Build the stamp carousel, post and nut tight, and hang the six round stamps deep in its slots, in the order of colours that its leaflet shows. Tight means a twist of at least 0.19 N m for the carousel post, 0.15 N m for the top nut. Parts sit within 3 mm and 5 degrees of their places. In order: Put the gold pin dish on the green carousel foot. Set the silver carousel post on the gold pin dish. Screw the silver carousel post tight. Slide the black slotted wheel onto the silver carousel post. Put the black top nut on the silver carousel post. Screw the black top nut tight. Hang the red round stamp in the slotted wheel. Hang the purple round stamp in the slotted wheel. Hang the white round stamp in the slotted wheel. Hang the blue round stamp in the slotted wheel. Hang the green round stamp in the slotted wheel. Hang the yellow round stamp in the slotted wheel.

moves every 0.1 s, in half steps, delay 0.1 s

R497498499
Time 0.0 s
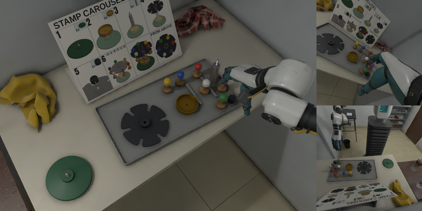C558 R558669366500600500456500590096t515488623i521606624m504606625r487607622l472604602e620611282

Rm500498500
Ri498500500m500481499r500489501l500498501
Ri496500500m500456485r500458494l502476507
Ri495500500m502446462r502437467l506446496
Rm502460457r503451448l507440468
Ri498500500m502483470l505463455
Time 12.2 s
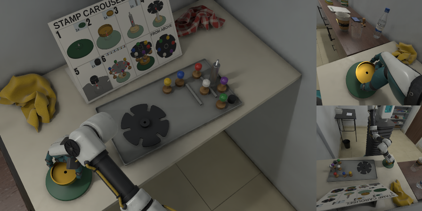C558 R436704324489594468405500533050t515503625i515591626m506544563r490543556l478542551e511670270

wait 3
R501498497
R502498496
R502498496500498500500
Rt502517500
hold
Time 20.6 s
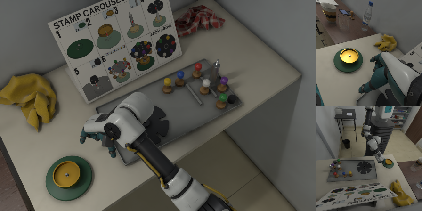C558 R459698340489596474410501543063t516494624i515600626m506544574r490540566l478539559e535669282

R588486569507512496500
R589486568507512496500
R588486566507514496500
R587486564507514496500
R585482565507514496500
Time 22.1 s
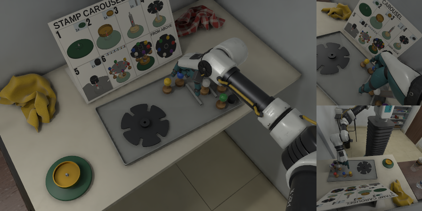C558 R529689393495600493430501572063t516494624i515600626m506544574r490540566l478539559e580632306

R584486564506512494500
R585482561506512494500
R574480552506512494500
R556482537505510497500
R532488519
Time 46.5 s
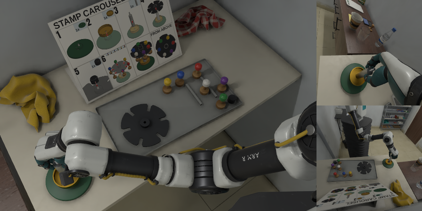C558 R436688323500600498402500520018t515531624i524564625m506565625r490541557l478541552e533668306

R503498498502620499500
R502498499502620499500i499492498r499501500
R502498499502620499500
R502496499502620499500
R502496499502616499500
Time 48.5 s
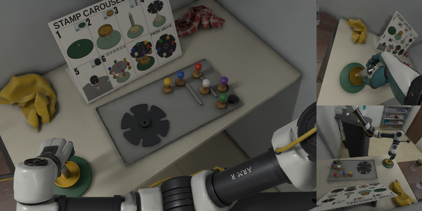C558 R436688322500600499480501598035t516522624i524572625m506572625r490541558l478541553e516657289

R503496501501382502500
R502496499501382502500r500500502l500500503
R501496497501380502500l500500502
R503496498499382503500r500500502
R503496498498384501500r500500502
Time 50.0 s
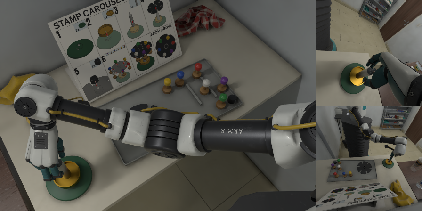C558 R436688323500600500501500400037t515521624i524573625m506573625r490540566l478539560e509644323

hold
hold
R502496499
hold
hold
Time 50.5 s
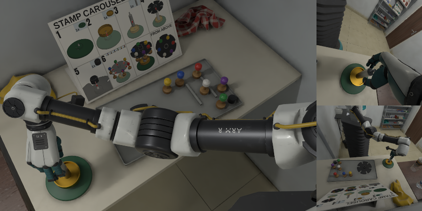C558 R436688323500600500512500401037t515521624i524573625m506573625r490540566l478539560e504639321

hold
hold
Rt500510500i500491500m500490500
Rt500511500i500489500m500489500
R502498499500502500500t500511500i500489500m500489500
R502498499500506500500t499500500i500496500m501500500
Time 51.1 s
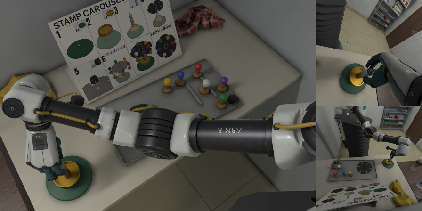C558 R436688323500600500511500401023t515528624i524566625m506565625r490540566l478539560e504639321

R502496499500510500500t500500499i500501500m500498499
R502498499500518500500t500507498i499498499m500495498r500500499l501500499
R502498499500544500500t501515496i499494498m499491497r500500497l501500497
R502498499500572500500t502518495i498492498m499490496
R503498498501592502500r500500497l501500497
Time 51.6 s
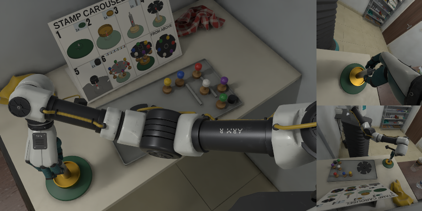C558 R436688323500600500496500400019t515530624i524563625m506564626r490540565l479539559e508643323

R503498498501602502500t501517495i498491498m500489496r500500497l501500497
R502498499500606500500i499491497
R502498499500608500500r500500497l500500498
R502498499500608500500l500500498
R502498499501610502500r500501497l500501498
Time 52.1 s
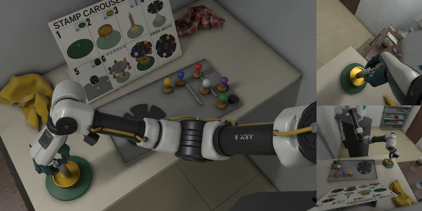C558 R436688323501600500421501438018t515530624i524562625m506564626r490540560l479539555e528660325

R502498499501608502500
R502498499503608501500
R504498499502608499500r500501498l500501499
R504498499502608499500
R504498499502608499500
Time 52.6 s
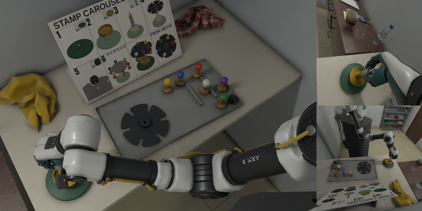C558 R436688323500600499404500527018t516531624i524563625m507564626r490541557l479540552e532668304

R504498499502608499500r500501499l500501499
R504498499502610499500
R504496499502608499500
R504496499501608497500
R503496498501608497500
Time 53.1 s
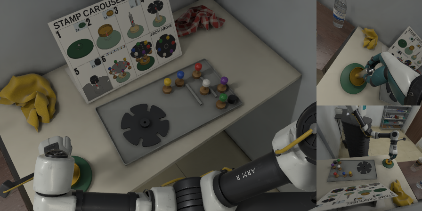C558 R435688323499600499465500594018t516530624i524563625m507564626r490542556l478542551e522661290

R503496498501608497500
R504496499501608497500
R506496498500582500500
R506496498500542500500
R506496498
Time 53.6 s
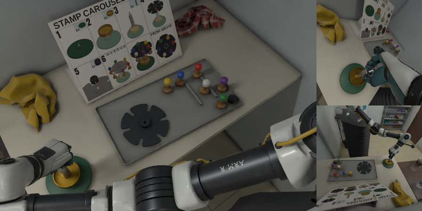C558 R435688323500600500550500586018t516530624i524562625m506563626r490542556l478542551e503642290

hold
R506496498
R506496498500496500500t499512496i499494498m500494497
R506496498500488500500t499504499i500498499m500498499
R505496497500470500500t500499500i500501500m500502500
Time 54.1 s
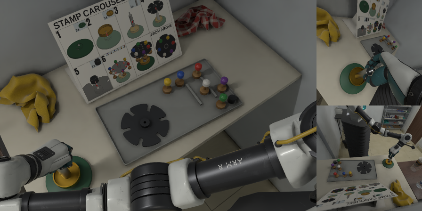C558 R435688323500600500555500584018t517529624i524562625m507563625r490542556l478542551e502641291

R503498498500436500500t499497500i500504500m500504500
R503498498500404500500t499495500i500506500m500507500r500500501
R503498498500384500500t498492500i500509500m500509500r500498503l500499501
R503496498501380502500t498494500i499507500m500506500r500498506l501498505
R502496499501380502500t498497500r500499504l500499504
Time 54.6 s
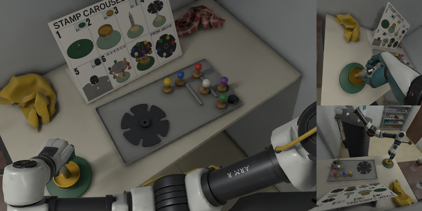C558 R436688323501600499498501600031t517523624i525569625m507570625r490541557l478541551e515655289

R502496499501380502500t499500500l500499503
R502494499501380502500r500500502l501498503
R504494499499382503500
R503494501499382503500r500500502l501499502
R502494499498384501500r500500502l500500501
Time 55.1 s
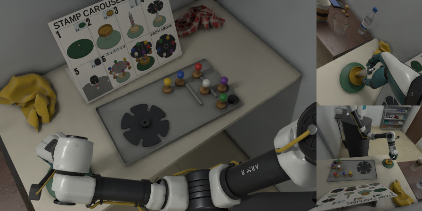C558 R436688323501600500413501550038t515521624i524573625m507573625r490540563l479538557e531667298

R502494499498386501500
R502496499498384501500r500500502l500501501
R502496499498384501500
R501496497497384499500l500501501
R501494497497382499500
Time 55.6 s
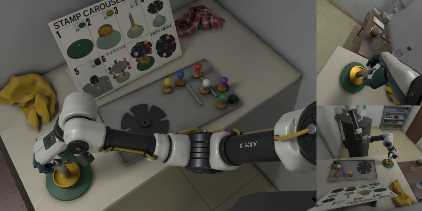C558 R436688323501600501411501454037t515521624i524573625m507573625r491540565l479539559e531663322

R501494497497382499500
R499494498496392501500
R499494498497406499500
R501494497498418501500
R503492498500446500500
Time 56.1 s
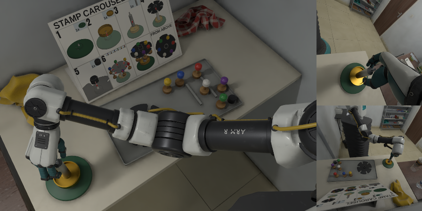C558 R436688323500600500486500401037t515521624i524573625m507573625r491540566l479539559e511646324

R503492498500476500500
hold
hold
hold
Rt500511500i500490500m500489500
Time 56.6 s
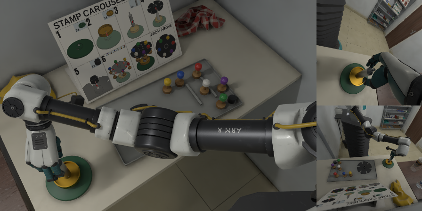C558 R436688323500600500510500401037t515521624i524573625m507573625r491540566l479539559e504639321

R502498496500502500500t500512500i500489500m500488500
Rt500511500i500489500m500489500
R503496498500504500500t500501499i500501500m499500499
R504496499500510500500t501508497i499500499m499498497r499500498l500500498
R504498499500520500500t501516494i499497498m499494496r500500497
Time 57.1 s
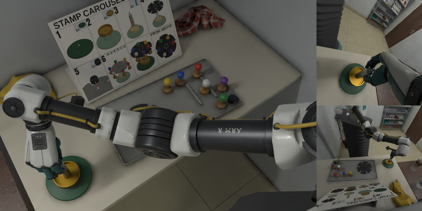C558 R436688323500600500509500400021t515528625i524564626m507565626r491540566l479539559e504639321

R503496498501546502500t502517495i499494498m500492497r500500497l501500497
R504496495501572502500t502516495i499493498m500490497r500500497
R504496495500592500500r500500497l501501498
R504496495500606500500i499493498r500500497l500500498
R504496495500616500500r500500497l500500498
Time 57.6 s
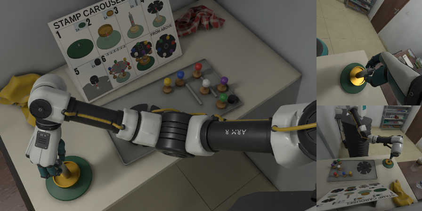C558 R436688323500600500464500407018t515531624i523564625m506565625r490540561l479540556e517652326

R502496496500618500500
R502496496500618500500r500501498l500501498
R502496496501618502500
R502496496501618502500
R503496498502618499500r499501499l500501498
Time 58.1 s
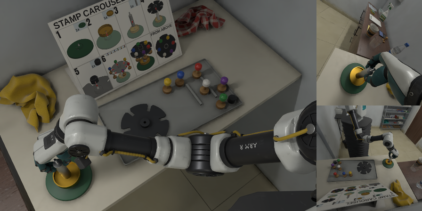C558 R436688323500600499402500481018t515531624i523564625m506565625r490541558l479540553e533666316

R503496498502620499500
R503496498503620498500
R503496498503618498500r500501499
R503496498502620496500
R503496498502620496500
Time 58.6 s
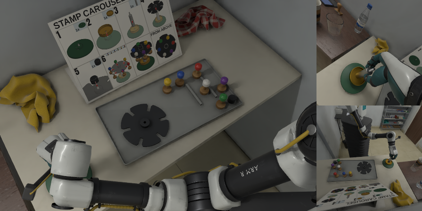C558 R436688322499600499425500567018t516531624i524564625m506565625r490542557l478541551e528666293

R503498498502622496500
R503498498502618499500
R504496499502612499500
R504496499501600497500
R504496499501564497500
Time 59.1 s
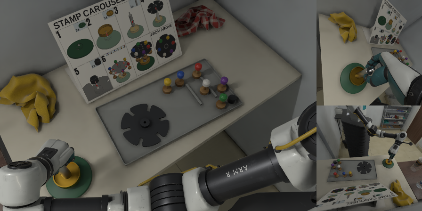C558 R435688322499600500528500596018t517531624i524564625m506564625r490542556l478541551e508649289

R506496498t499516495m500492497r500501499
hold
hold
R506496498500488500500t499508498i499497499m500496499
R506496498500472500500t500501500i499500500m499500500r500499500
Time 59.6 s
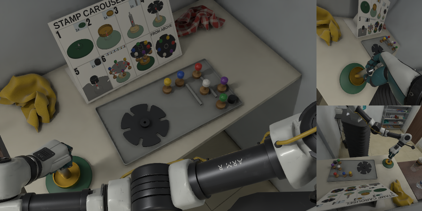C558 R435688323500600500553500584018t517530624i524564625m507564625r490543556l478541551e502641291

R506496498498438501500t500498500i500502500m500502500
R505496497498406501500t499497500i500504500m500505500
R505496497500386500500t498493500i501508500m500509500r500499502l500499501
R503496498501382502500t498493500i500509501m500507500r500499503l500499503
R502498499501382502500i500504501r500499507l501498506
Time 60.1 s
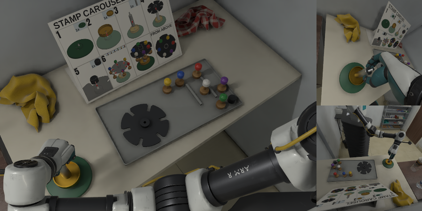C558 R436688323500600499509501600026t517527624i523567625m506567625r490542556l478541551e515656289

R502498499501380502500t499498500r500499506l500500504
R502496499501378502500l500500502
R503496498501378502500r500500502l500500502
R503496498499382503500r500500502
R503496498499384503500r500500502
